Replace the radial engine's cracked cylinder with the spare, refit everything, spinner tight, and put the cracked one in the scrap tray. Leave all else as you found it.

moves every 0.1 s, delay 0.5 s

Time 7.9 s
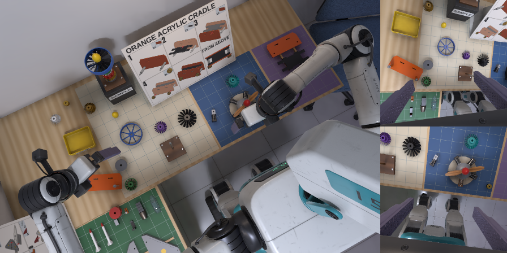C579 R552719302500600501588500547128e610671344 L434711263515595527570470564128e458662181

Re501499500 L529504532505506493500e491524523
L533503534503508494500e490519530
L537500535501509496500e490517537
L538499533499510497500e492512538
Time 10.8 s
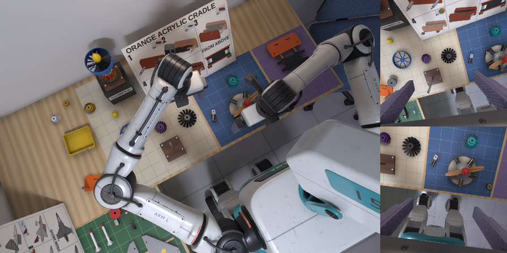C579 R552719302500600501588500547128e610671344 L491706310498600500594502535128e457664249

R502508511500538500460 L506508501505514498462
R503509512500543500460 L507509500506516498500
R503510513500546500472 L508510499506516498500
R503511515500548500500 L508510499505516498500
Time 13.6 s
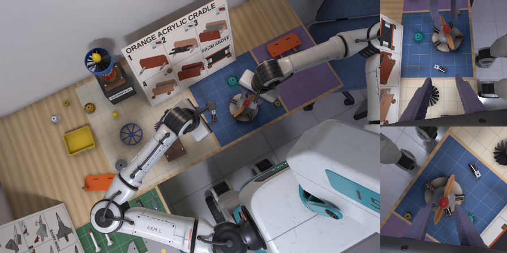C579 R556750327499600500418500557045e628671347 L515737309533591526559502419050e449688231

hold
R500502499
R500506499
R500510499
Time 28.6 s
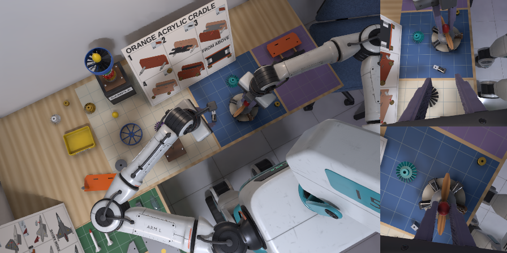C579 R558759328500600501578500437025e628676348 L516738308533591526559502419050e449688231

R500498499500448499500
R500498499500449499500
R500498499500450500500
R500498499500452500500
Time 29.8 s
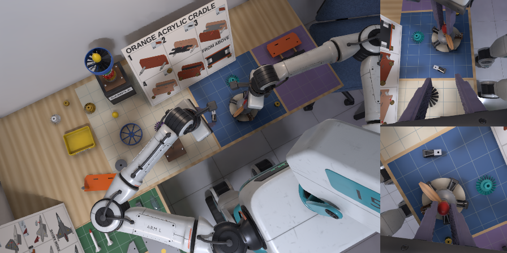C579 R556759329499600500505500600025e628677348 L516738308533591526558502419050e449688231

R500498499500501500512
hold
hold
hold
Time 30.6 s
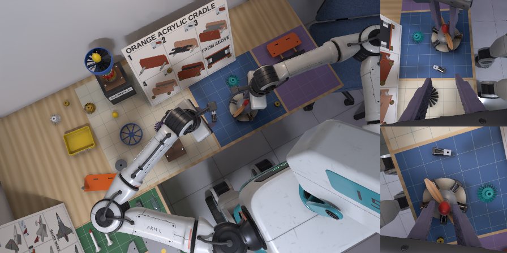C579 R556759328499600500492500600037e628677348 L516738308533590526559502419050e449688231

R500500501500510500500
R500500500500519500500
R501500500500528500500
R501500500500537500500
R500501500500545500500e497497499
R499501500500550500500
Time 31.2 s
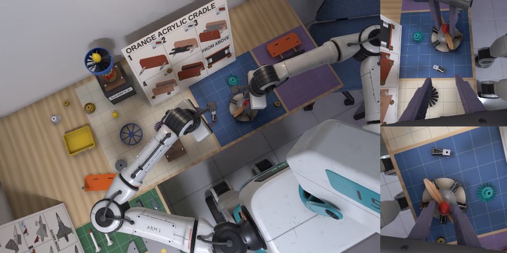C579 R556759328499600500495500600037e628677348 L516738308533591526559502419050e449688231

R499500500500551500500
R500500500500552500500
R500501500500552500500 L501500500
R500501499499552500500
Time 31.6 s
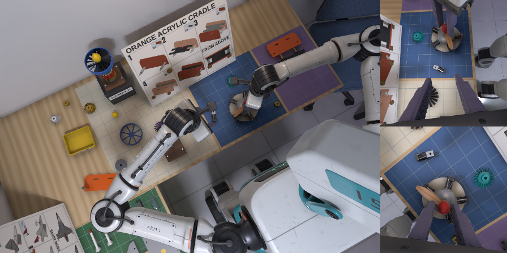C579 R556759329499600500527500596037e628678348 L516738308533591526559502419050e449688231

R500501499499552500500e500497500
R500501500500552500500
R500501500500552500500
R500501500500552500500
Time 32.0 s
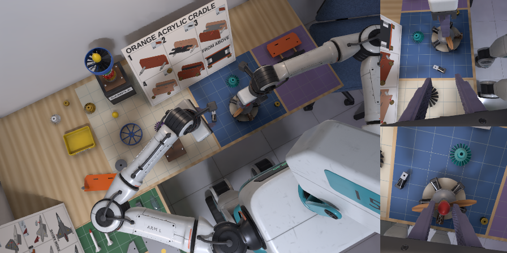C579 R557759329500600501590500543037e628677348 L516738308533591526559502419050e449689231

R500500500500552500500
R500500500500551500500
R501500500500552500500e501499500
R501500500500552500500
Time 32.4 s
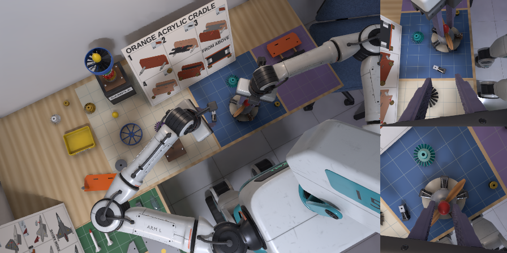C579 R557759328501600500594500466037e627676348 L516738308533590526559502419050e449688231

R500500499500552500500
R500500499500552500500e500498500
R500500500500552500500
R500500500500552500500
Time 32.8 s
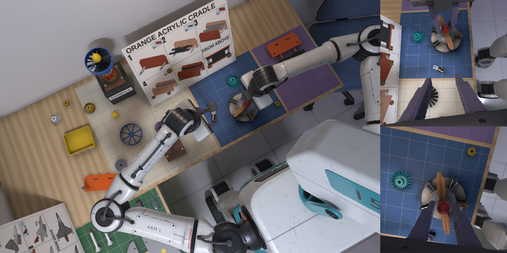C579 R557759328501600500543499410037e627677348 L516738308533591526559502419050e449688231

R500500500500552500500
R500500500500552500500e498497499
R500500500500552500500
R500500500500551500500
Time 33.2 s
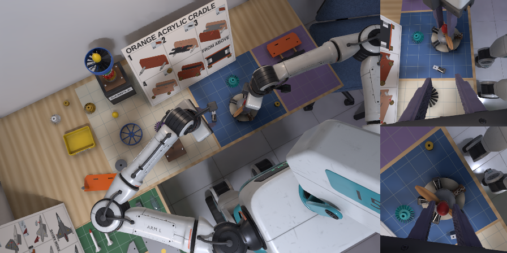C579 R557760327500600499466499406037e628676348 L516738308533591526559502419050e449688231

R500500501500551500500
R501500500500551499500
R501500500500549499500
R500500500500541500500
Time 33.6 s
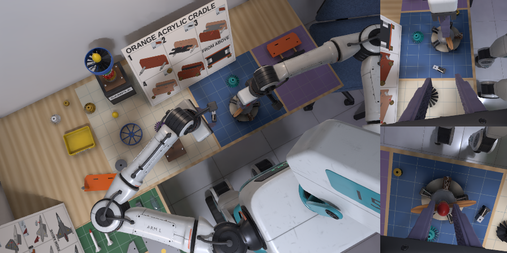C579 R557760327500600499409499458037e628676348 L516738308533591526559502419050e449688231

R500500500500532500500e500496500
R500500500500522500500
R500500501500514500500
R500500500
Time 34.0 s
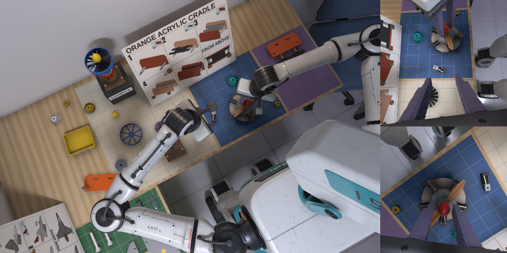C579 R556760327499600500406500534037e628676348 L516738308533591526559502419050e449689231

R500500500500502500500
hold
hold
R500500500500499500463
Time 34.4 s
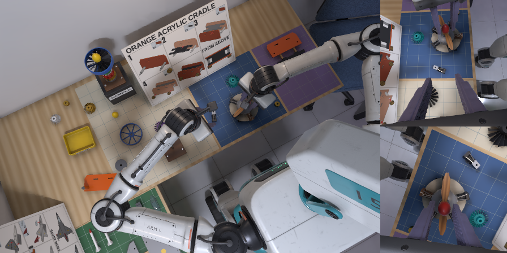C579 R556759328499600500434499575037e628675348 L516738308533590526558502419050e449688231

hold
hold
hold
hold
hold
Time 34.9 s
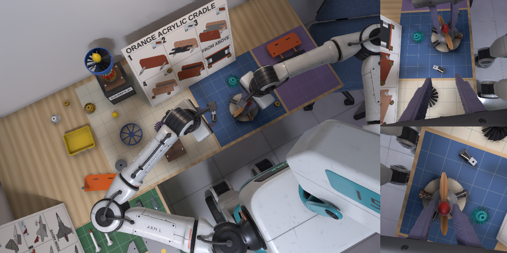C579 R556760328499600500439500579037e628675348 L516738308533591526559502419050e449688231

hold
hold
R501500499500496500500
R501500499500490500500
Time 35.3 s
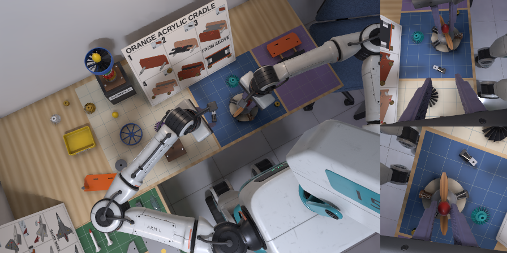C579 R556760328499600500438499578025e628675348 L516738308533591526559502419050e449688231

R501499499500481500500
R501499500500472500500
R500499499500462500500
R500499499500455500500
R501499499500450500500
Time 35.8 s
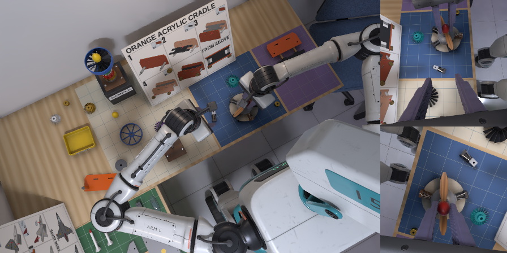C579 R556760328499600500435499576025e628675348 L516738308533591526559502419050e449688231

R501499499500448500500e498498499
R500499499500447499500
R500499499500447500500
R500499499500448500500
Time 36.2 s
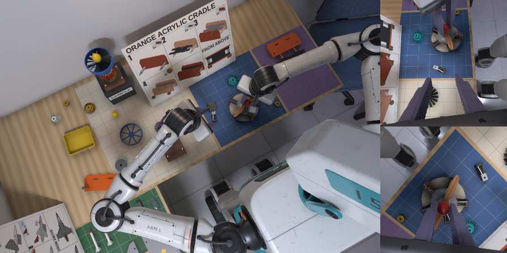C579 R556760328499600500407499538025e628676348 L516738308533591526559502419050e449688231

R500499499500448500500
R500499499500447500500e499499500
R500498499500447500500
R500499498500448500500
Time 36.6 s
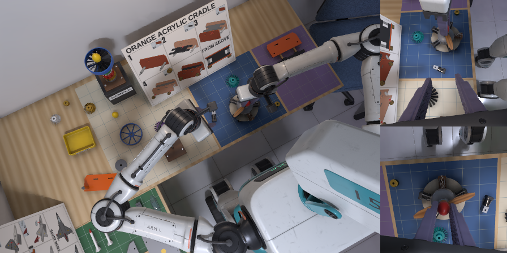C579 R557760327500600499407499462025e628676348 L516738308533591526559502419050e449689231

R500499498500448500500
R500498498500447500500
R500498498500447500500e500498500
R500498499500447500500
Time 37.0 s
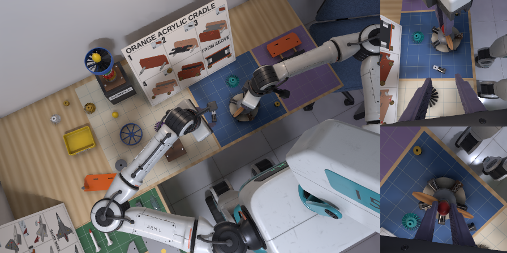C579 R557759327500600499461499408025e628676348 L516738308533590526559502419050e449688231

R500498499500447500500
R500498499500448500500
R500498499500448500500
R500498499500447500500e501497500
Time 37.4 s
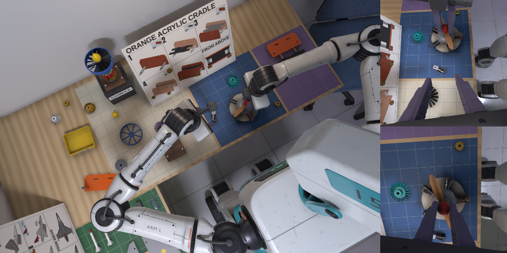C579 R558759328501600500538499408025e628677348 L516738308533591526559502419050e449688231

R500498499500447500500
R500497499500448500500
R500497499500448500500
R500497499500447500500
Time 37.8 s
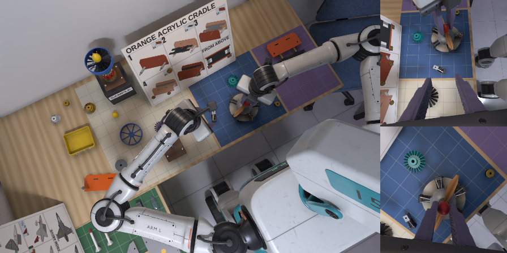C579 R558759328501600500592499461025e628677348 L516738308533591526559502419050e449688231

R500497499500448500500e501497500
R500497499500449500500
R500497499500451500500
R500497499500459500500
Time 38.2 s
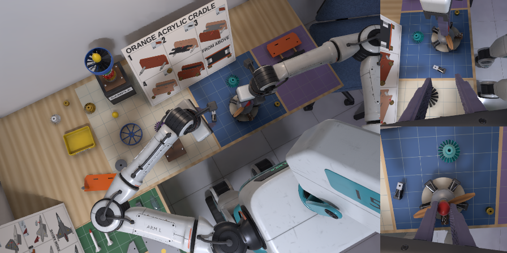C579 R557759329500600501592499538025e628677348 L516738308533591526559502419050e449688231

R500497499500467500500
R500497499500477500500
R500496499500486500500
R500496499500493500500
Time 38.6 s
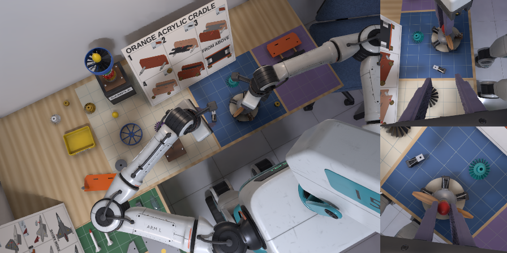C579 R557759329500600501539499592025e628677348 L516738308533591526559502419050e449688231

hold
hold
R500496499500500500515
R500496499500500500512
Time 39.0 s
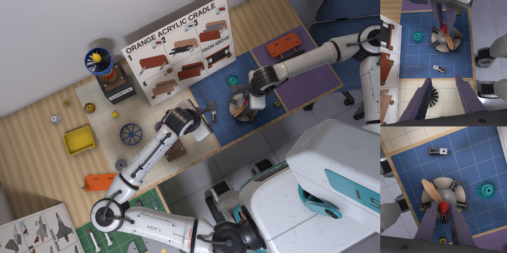C579 R556759328500600501496499600025e628678348 L516738308533591526559502419050e449688231

hold
R500498500500501500500
hold
hold
hold
